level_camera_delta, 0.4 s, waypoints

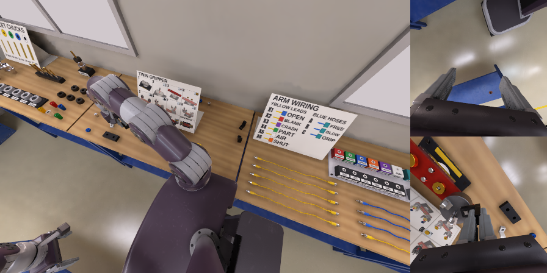R -460 695 472, 0 100 0, -77 0 -63, 10. L -494 674 -88, 0 100 0, 60 0 -80, 89. Base. Head -69 61. Camera 856, 0 87 49, 100 0 0

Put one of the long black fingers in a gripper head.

R500500500500501500515 L500500500500499500500 B500500500
